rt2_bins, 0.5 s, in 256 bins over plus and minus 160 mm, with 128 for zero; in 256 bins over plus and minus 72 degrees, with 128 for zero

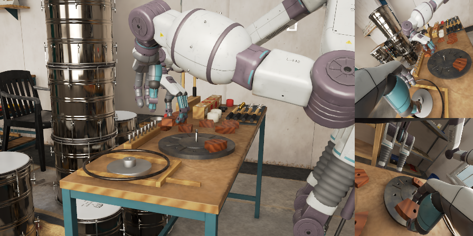R 576 42 96, 0 1 -100, -86 50 1, 46, tips 21 24 153, 30 90 154, 6 91 154. L 521 401 215, 0 0 -100, -64 76 0, 50, tips 21 -23 153, 29 -93 154, 6 -93 154. Camera 103 1283 390, 34 -91 -22, -94 -35 1

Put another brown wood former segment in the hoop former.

0 125 158 128 128 128 163 187 128 128 128 128 128 128 128 128 128 128 128 128 128 128 128 148 128 128 128 128 128 128 128 128 128
